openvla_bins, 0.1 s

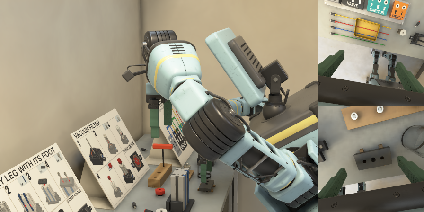R 181 257 1723, 1 98 21, 27 -21 94, 110. L 7 53 1155, 2 98 22, 27 -21 94, 110. Base. Camera 679, -2 -98 -21

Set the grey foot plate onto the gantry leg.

129 130 130 128 128 128 255 128 128 128 128 128 128 255 128 128 128
